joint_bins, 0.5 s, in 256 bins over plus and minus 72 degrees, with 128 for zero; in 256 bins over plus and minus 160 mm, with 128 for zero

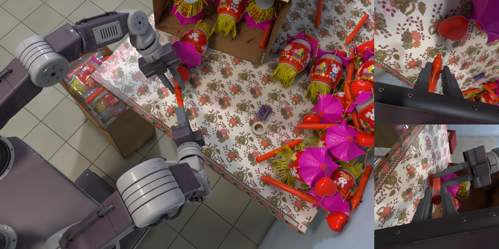R joints 23 36 129 104 60 89, 500 -135 860, 64 64 -42, 7 50 86, 19. L joints -11 62 50 36 63 47, 577 -56 816, 4 -55 -84, 77 -51 38, 24. Torso joints 525. Camera 202 -347 1742, 30 19 -94, 61 -79 3

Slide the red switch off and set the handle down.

128 128 128 128 128 226 38 128 128 128 128 128 128 32 128
